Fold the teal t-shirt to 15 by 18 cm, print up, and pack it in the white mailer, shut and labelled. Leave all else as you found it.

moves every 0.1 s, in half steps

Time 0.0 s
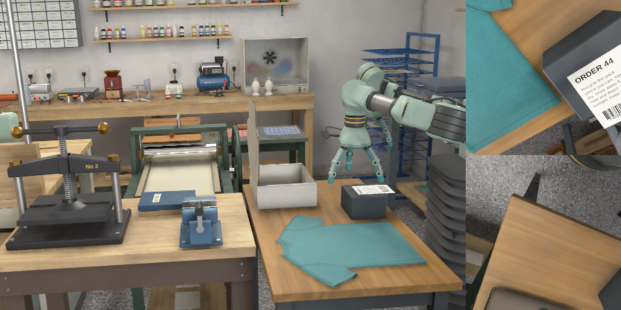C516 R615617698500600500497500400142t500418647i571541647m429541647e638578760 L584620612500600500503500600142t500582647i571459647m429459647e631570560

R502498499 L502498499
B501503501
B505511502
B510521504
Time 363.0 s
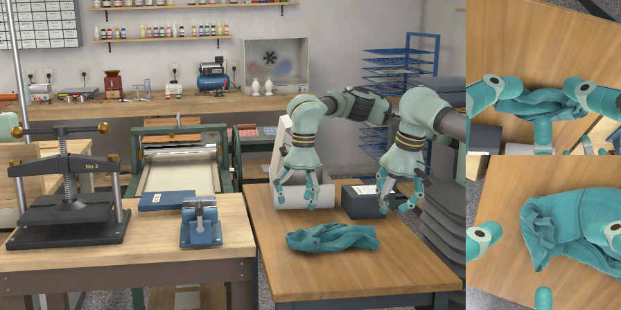C516 R540622574494600495600506497079t500452647i541524646m459524647e589569630 L585609523485597520435506424040t500528646i525485646m476486647e634569457

R563436556501526498500e514462573
R566436559501526498500
R567436561502528499500
R567438561502528499500
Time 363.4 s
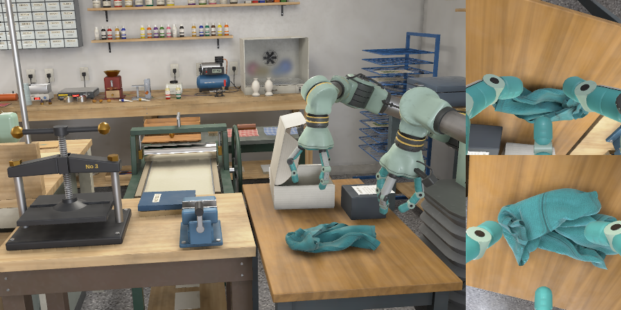C516 R551611584494600497598505481079t500452647i541524646m459524647e591562644 L585609523485597520435506424040t500528646i525485646m476486647e634569457

R567442561501528498500
R564448558501526498500
R560452555499526498500
R554458548500522500500
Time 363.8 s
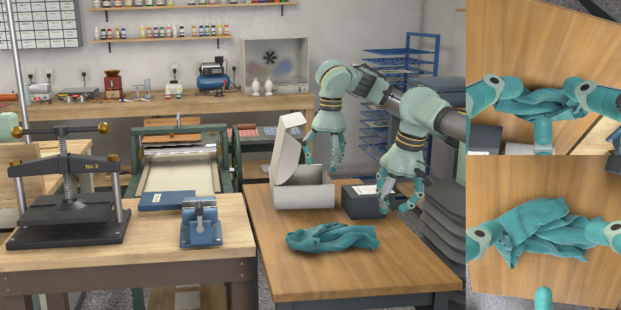C516 R561603594494600498594505465079t500452647i541524646m459524647e596555656 L585609523485597520435506424040t500528646i525485646m476486647e634569457

R546464542500520500500
R535474533501514498500
R526480524501510498500
R515488514
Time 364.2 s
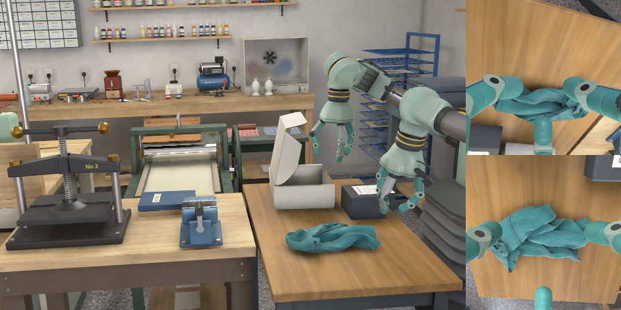C516 R567598599495600499590505457079t500452647i541524646m459524647e600552662 L585609523485597520435506424040t500528646i525485646m476486647e634569457

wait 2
R502498501
hold
Rt500502500i499499500m501499500
R504500501500502500500t500510500i492495500m509495500 L503498503
R504502501500504500500t500512500i490494500m510494500 L502500508500498500500
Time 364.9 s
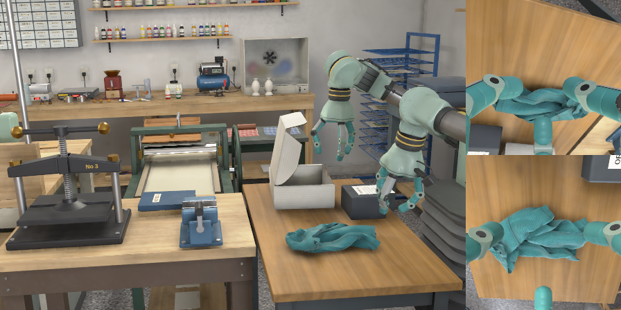C516 R567598600495600500590504457074t500456647i539523646m461523647e600552663 L585609523485597520435506424040t500528646i525485646m476486647e634569457

R508508500500508500500t500512500i490494500m510494500 L503504511499496498500
R510514497498510501500t500511500i490494500m510494500 L503508518499494496500
R513520496498514499500t500504499i496497499m505497499 L506512525499490496500
R517526495498518499500t500501500i500500501m501499500 L505516532496488495500
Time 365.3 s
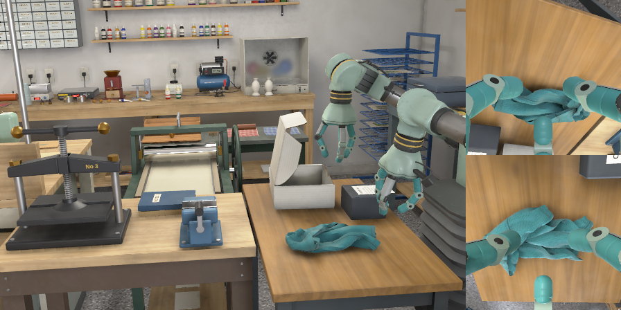C516 R569601599495600499588504452047t500470646i528516646m473516646e600554663 L585610525486597519438506422040t500528646i525485646m476486647e632569458

R521530494497522497500t500501500i498499500m501499500 L507520538496486495500
R523536493497524497500t500511497i487492496m513492496 L506524540496484493500
R524538491497526497500t500503500i496498500m503498500 L507526544498482492500
R526542490497528497500t500506498i492496497m508496497 L506528548498482492500
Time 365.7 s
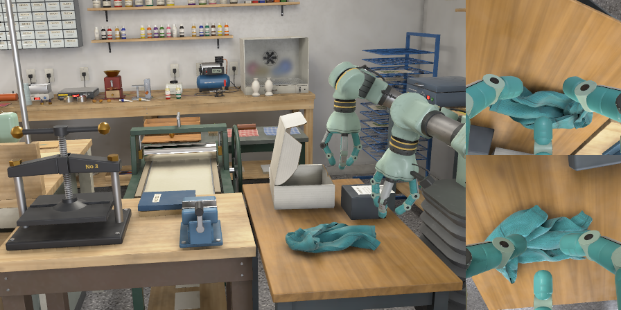C516 R572607598497600498580502440032t500476645i521512645m480511645e598558664 L585614532488598516446507416040t500528646i525485646m476486647e627570463

R528544487497530497500t500496502i503502502m496503502 L507528550498480492500
R528546489497532497500 L507530552496480493500
R528546487497532497500 L509530552496478493500
R528546489497532497500 L509532552495480491500
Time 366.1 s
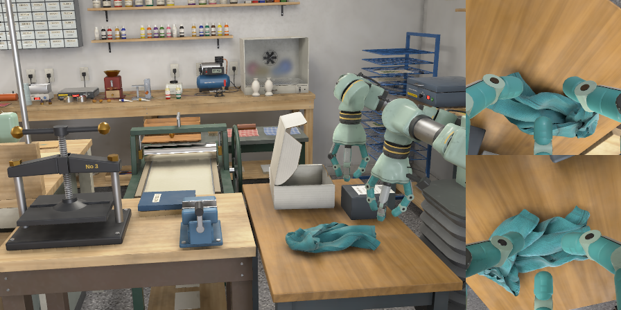C516 R576615595498600497568499426039t500472647i523513646m476514646e595564665 L586620540491599513456507410040t500528646i525485646m476486647e620571469

R528546487495532497500 L509532552497480490500
R528544487495532497500 L507532550497480490500
R528542487497530497500 L506530548498480492500
R526542490497528497500 L506526546496482493500
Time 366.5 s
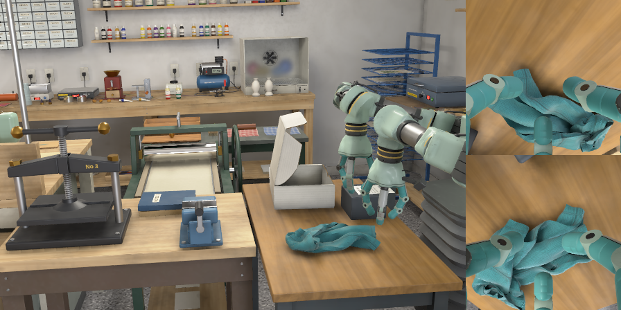C516 R581623593499600495552497415039t500472647i523514647m476514647e593571665 L587626549495599510468508406040t500528646i525485646m476486647e612573477

R524538491497526497500 L506524542496484495500
R522534491497524497500 L507522538496484495500
R519528492497520497500 L506520534498486494500
R517524493498516499500 L506516527499488496500
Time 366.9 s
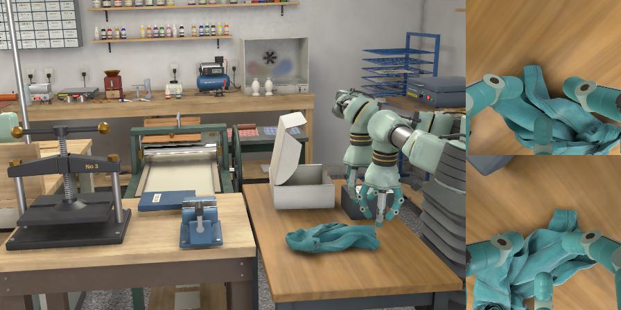C516 R584630592500600494539494408039t500472647i523514647m476514647e591577665 L588630556498600507478507403040t500528646i525485646m476486647e607575484

R513518494498512499500 L504512520499492496500
R511512497499510498500 L504508513499494498500
L502504508
R504500499500502500500
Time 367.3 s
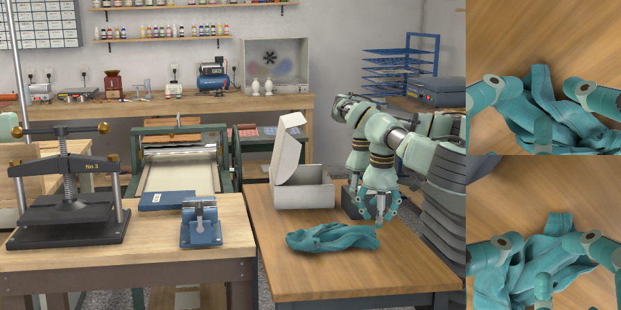C516 R586633591501600493533493406039t500472647i523514647m476514647e590580664 L588633558499600507482507402040t500528646i525485646m476486647e605576487

L502498501
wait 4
R502498499 L502496499
hold
hold
L502498499
hold
hold
R504498499500496500500t500501500i499499500m501499500 L502500499500498500500t500499500m501501500
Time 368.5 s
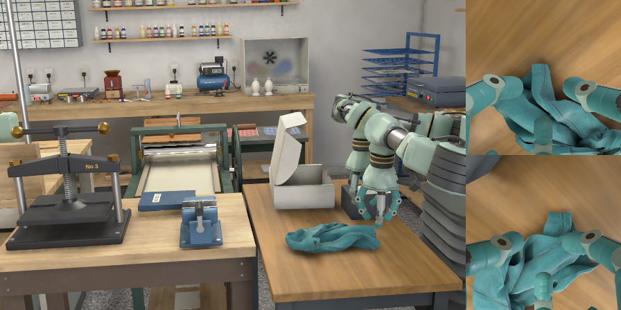C516 R586633591501600493533493406039t500472647i523514647m476514647e590580664 L588632558499600507482507402040t500528646i525485646m476486647e605576487

R505500496500492500500t500508498i492495497m509495497 L502500501500494500500t500494498i492505497m509505496
R507504496501484502500t500503500i498499500m502498500 L502504501500488500500t500497500i498502500m502501500
R507506494501478502500t500508498i491495497m509495497 L503506503499484498500t500494498i492505497m508505497
R508510493501472502500t500498500i502501501m498501501 L504510505499478498500t500486494i483510491m517510491
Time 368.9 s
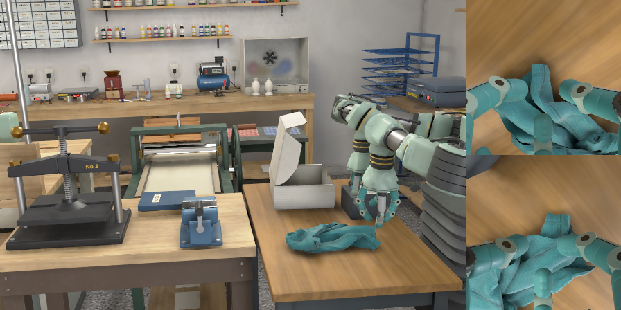C516 R587633590501600493540494409028t500477646i519511645m481511645e590580664 L588633559499600507488507401030t500523645i520488645m481489645e605577487

R510512493501466502500i503502501 L504512507499474498500t500502501i502499501m497499501
R512516492501462504500t500496501 L504514507499472498500m491495504
R512516492501460504500 L504516507499470498500
R512516490501462504500 L502518506499470498500
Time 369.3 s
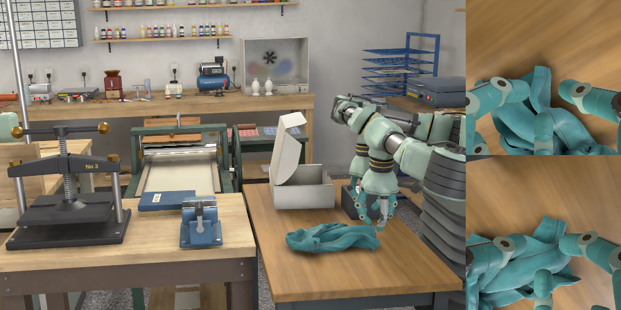C516 R588636589500600494559495419033t500475646i521512646m479512646e589580662 L588636560500600506504506400031t500524646i520488646m480489646e604580488

R512518490501462502500 L502518506499472498500
R512520490501466502500 L504518505498474499500
R510520493501470502500 L504518505498478501500
R507518496499478502500 L503518503500484500500
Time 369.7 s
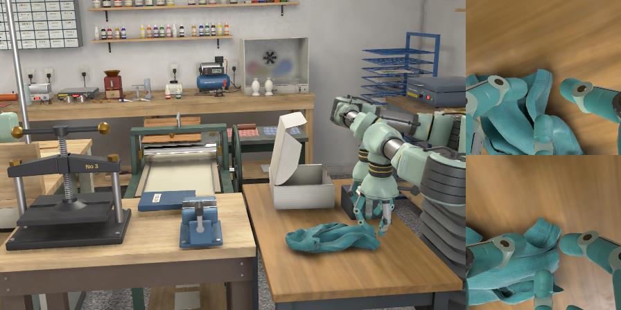C516 R590640587501600495575496434033t500475646i521512646m479512646e589581660 L588640561500600505520505402034t500525646i522488646m478488647e603582489

R505516496499484502500 L503518503500488500500
R504518499 L502518501
R504518499500496500500 L502518501
R502522501 L502520499
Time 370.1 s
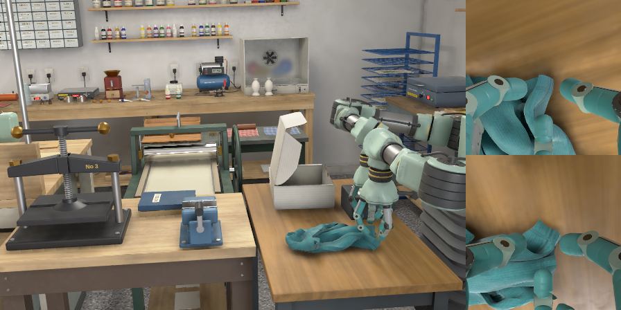C516 R590643587500600494579496439033t500475646i521512646m479512646e588583660 L588643561499600505525505403034t500525646i522488646m478488647e602585489

R502522499 L502522499
R502524499 L502524499
R502522499 L502524501
R502520501 L502522501
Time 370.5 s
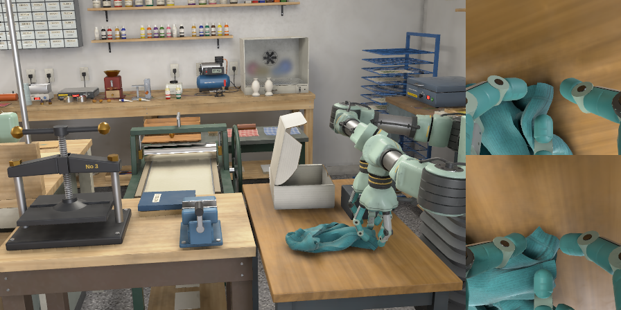C516 R590648586500600494579496439033t500475646i521512646m479512646e588586660 L588647561499600505525505403034t500525646i522488646m478488647e602588489

R502518501 L502518501
R502514501 L502514499
R502510499 L502508499
L502504499
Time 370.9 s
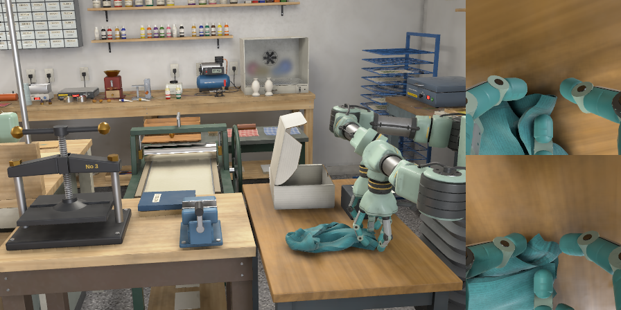C516 R590651587500600494579496439033t500475646i521512646m479512646e587588660 L588651561499600505525505403034t500525646i522488646m478488647e602590489

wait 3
R502498501i501500500m499501500
R502500501 L502500501
R502502501 L502502501
R502504499 L502504501
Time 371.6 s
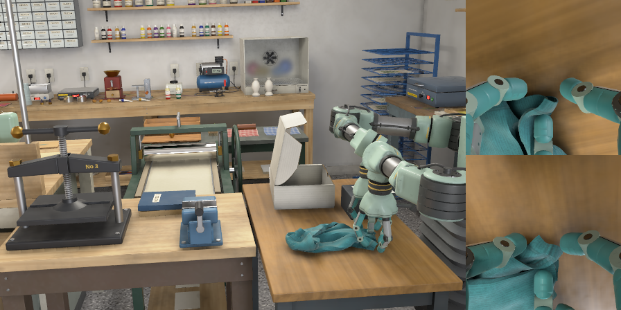C516 R590651587500600494579496439035t500475646i522512646m478513646e587589660 L588651561499600505525505403034t500525646i522488646m478488647e602591489

R502504499 L502504501
R502504499 L502504501
L502504499
R502502499m499500501 L502506499
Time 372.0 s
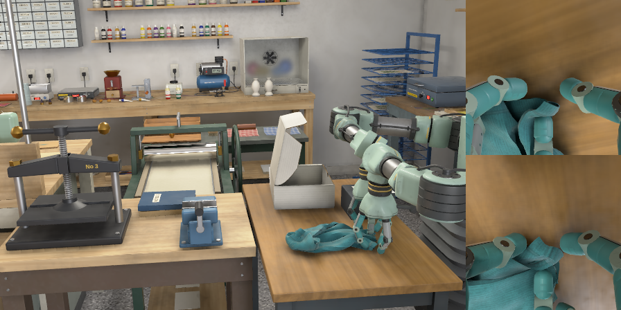C516 R590652586500600494579496439034t500475646i522512646m478512646e587589660 L588652561499600505525505403034t500525646i522488646m478488647e601591489

R502502499 L502506499
Rm499501501 Lm499499500
R502502501m499501501 Lm499500500
R502504501t500505498i493496498m506497498 Lt500495499i494503498m506504498
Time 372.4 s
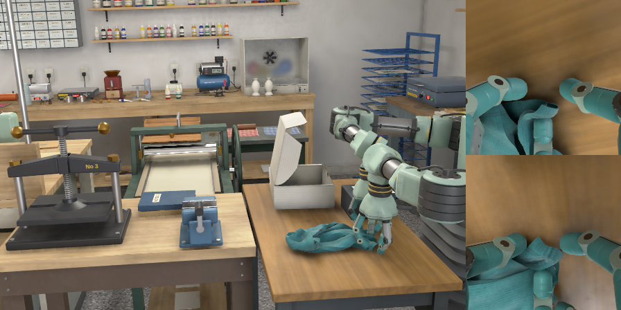C516 R590652586500600494579496439034t500475646i522512646m479512646e587589660 L588653561499600505525505403034t500525646i522488646m478487646e602592489

Rt500502500i498499500m501500500 Lt500488496i486508494m515509494
Rt500506498i492496497m508496497 Lt500482492i478513488m523513488
Rt500512495i486492492m515492493 L502502501t500504502i505497503m495497503
R502502501t500512495i485491492m516491493 Lm486492507
